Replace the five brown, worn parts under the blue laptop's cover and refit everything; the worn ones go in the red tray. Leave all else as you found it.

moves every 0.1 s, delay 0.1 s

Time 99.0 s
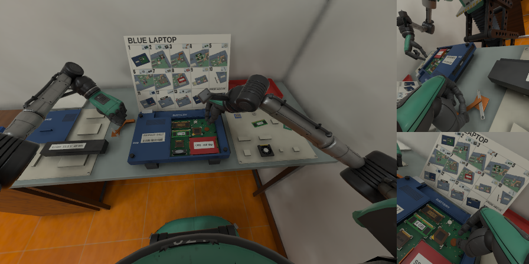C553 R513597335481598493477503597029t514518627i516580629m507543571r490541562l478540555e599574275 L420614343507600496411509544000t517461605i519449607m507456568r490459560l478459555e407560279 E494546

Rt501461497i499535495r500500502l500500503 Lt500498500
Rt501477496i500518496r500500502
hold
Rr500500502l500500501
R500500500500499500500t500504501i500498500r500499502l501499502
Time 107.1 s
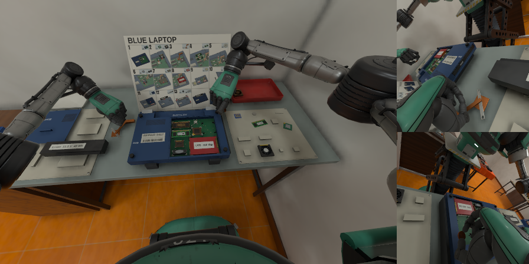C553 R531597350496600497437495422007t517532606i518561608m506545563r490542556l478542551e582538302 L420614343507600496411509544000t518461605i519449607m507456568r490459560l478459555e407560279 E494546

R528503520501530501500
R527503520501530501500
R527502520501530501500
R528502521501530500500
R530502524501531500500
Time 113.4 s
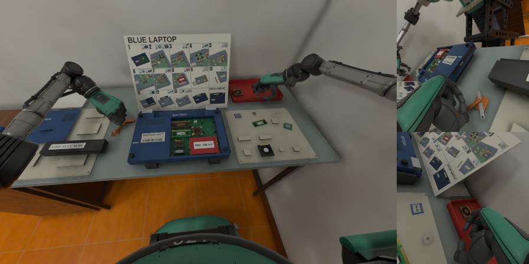C553 R574607373497600502420497559010t517529607i518565608m506543574r490540566l479539559e611540281 L420613343507600496411509544000t518461606i519449608m507456568r490459560l478459555e407560279 E494546

R489512478499478502500
R493520488499488501500
R497522495499496501500
R499514498
hold
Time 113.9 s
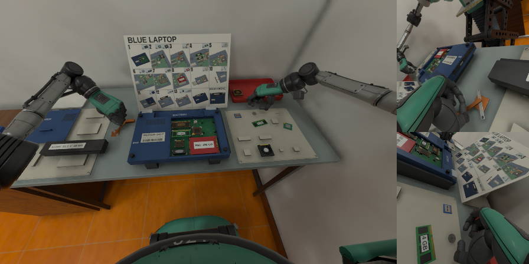C553 R570615367495600500409495542011t517529607i518565608m507543574r490540566l479539559e609544282 L420613343507600496411509544000t518461606i519449608m507456568r490459560l478459555e407560279 E494546

hold
R499506496501500499500
R499512493501499499500e502499497
R500513494
R499509498 L500499500
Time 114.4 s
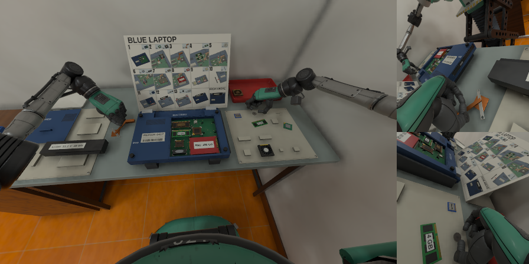C553 R570619365496600501409496541011t517529607i518565608m507543574r490540566l479539559e610545281 L420614343507600496411509544000t518461606i519449608m507456568r490459560l478459555e407559279 E494546

R499506499
R500502500
hold
Rt500505500i500495500
hold
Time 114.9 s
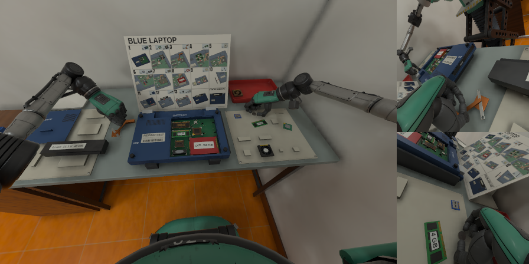C553 R570621365495600501409496541007t517531606i518563608m507543574r490540566l479539559e609546282 L420614343507600496411509544000t518461606i519449608m507456568r490459560l478459555e407560279 E494546

Ri500494500
Rt500499500i500499499
Rt501501499i501496498m500500499r500500499
Rt501502498i501496497m500500497r500500497l500500498
Rt501503498i501496498
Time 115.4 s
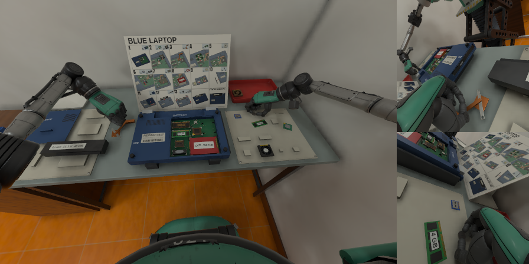C553 R570621365495600501409496541006t518531606i518561608m507543573r490540565l479539559e609546282 L419614343507600496411509544000t518461606i519449608m507456568r490459560l478459555e407559279 E494546

Rt500504498i500495498m500500497r500500497l500500497
R500498500t500505498i501495498m500500497r500500497
R500494500i501494498m500500497r500500497l500500498
R500489500t500506497i501493497m500500497r500500497l500501498
R500485499
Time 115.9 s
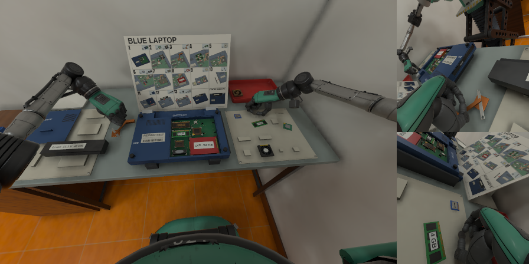C553 R570618365496600501409496541006t518532606i518561608m507544568r490540561l479540555e610545281 L419614343507600496411509544000t518461606i519449608m507456568r490459560l478459555e407559279 E494546

R500486499t500508496i501492496m500500497r500501497l501501498
R500492500
Rm500500497r500501498l500501498
hold
Rm500501498r499501498l500501498
R493495497500498500500
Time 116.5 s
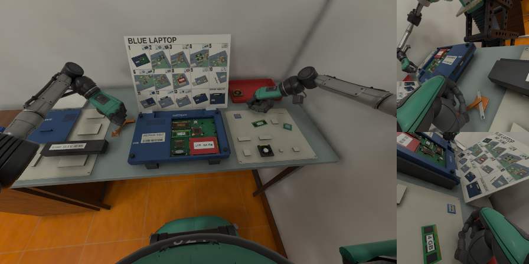C553 R570615365495600501409496541006t517532606i518561608m507544564r490541558l478541552e611543280 L419614343507600496411509544000t518461606i519449608m507456568r490459560l478459555e407559279 E494546

R480488493500495500500
R468481490500493500500m500501499r500501499
R460476488499490500500
R456473486499489501500e495490508
R455473486500489501500e494489509
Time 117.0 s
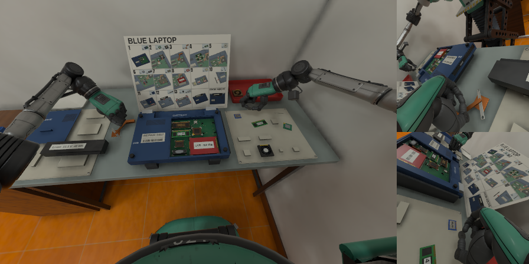C553 R556606361495600499405496529006t517532606i518561608m507545563r490542556l478542551e610540282 L419614343507600496411509544000t518461606i519449608m507456568r490459560l478459555e407560279 E494546

R454477485499489501500
R452483484499489501500
R450490484499489501500
R449497484499490501500e482501516
R449502484499490501500e479500517
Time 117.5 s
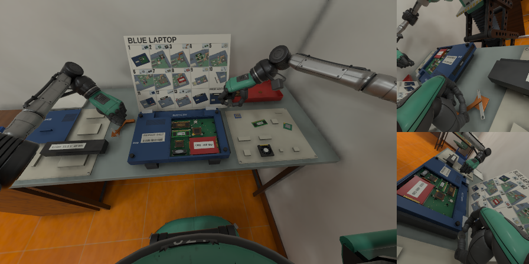C553 R530597353494600497401494510006t517532606i518561608m507545563r490542556l478542551e603539290 L419613343507600496411509544000t518461606i519449608m507456568r490459560l478459555e407560279 E494546

R449502484500490501500e477501518
R450505485500491501500e475504517
R453511485499491501500e473508516
R464517489499493501500
R482524494
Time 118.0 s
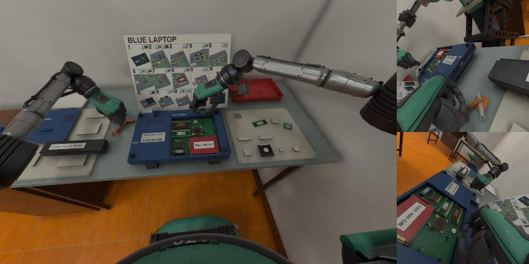C553 R503601345494600495401493492006t517532606i518561608m507545563r490542556l478542551e589541298 L420613343507600496411509544000t518461606i519449608m507456568r490459560l478459555e407560279 E494546

R496521498
hold
R501502500
hold
hold
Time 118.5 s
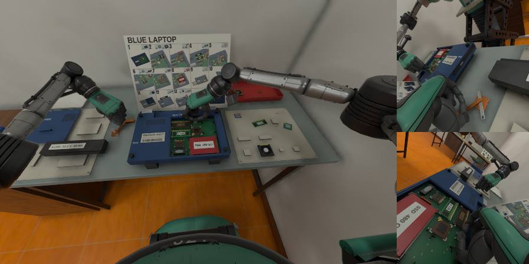C553 R501608344493600495401493491006t517532606i518561608m507545563r490542556l478542551e588544299 L419613343507600496411509544000t518461606i519449608m507456568r490459560l478459555e407559279 E494546

R500499500
R500500500
R500504501
R500509502
R500510502
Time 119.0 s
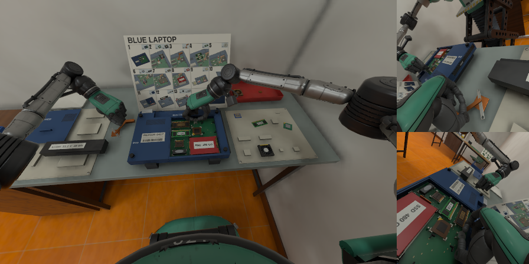C553 R501610345493600495401493491006t517532606i518561608m507545563r490542556l478542551e587545299 L420613343507600496411509544000t518461606i519449608m507456568r490459560l478459555e407559279 E494546

R500509501
R500511500
R500514500500500499500
hold
Rt500507498r500501500
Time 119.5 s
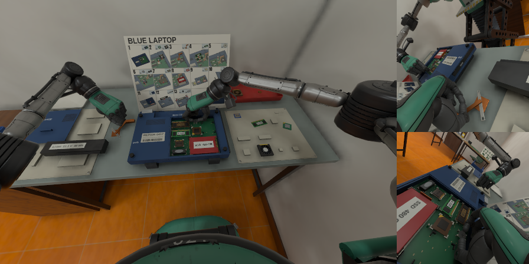C553 R500611346493600495401492491007t518532605i518562607m507545563r490542556l478542551e586546299 L419613344507600496411508544000t518461606i519449608m507456568r490459560l478459555e407560280 E494546

R500506499
R500500499t500505499i501493499e500496501
R500500500t500502499i500498499r500499500
R500500500t500500499i500501499
Rt500498500i500502499
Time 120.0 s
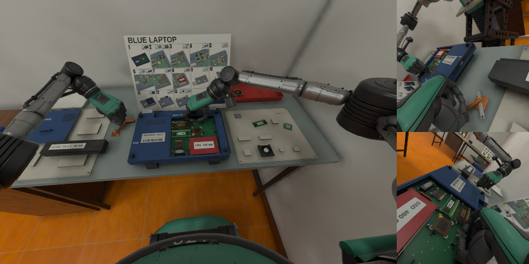C553 R501611345494600495401493491007t518532605i518562607m507545563r490542556l478542551e587545299 L420613343507600496411509544000t518461606i519449608m507456568r490459560l478459555e407560279 E494546

Rt500498499
Rt500498500
Rt500499500i500501500m500499505r500498502l500499501
Rt500499501i500502501m500499506r500499506l501498505
Rm500500506r500499505l500499504
Rm500500506r500500504l500499503
